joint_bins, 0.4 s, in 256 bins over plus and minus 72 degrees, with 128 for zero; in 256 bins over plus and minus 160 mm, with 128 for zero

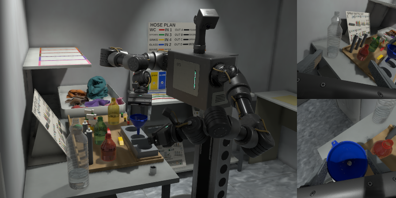R joints 97 9 -89 121 -66 -27 -36, 464 77 216, 37 52 -77, 81 -59 0, 83. L joints 40 53 -10 92 -69 19 53, 594 337 255, 47 -83 -31, -87 -49 0, 110. Torso joints 740. Base. Camera 1110 1188 695, -51 -81 -29, -85 53 2

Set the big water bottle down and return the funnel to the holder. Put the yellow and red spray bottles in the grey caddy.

125 110 123 109 131 123 128 187 128 128 128 128 128 128 128 255 129 128 128 128
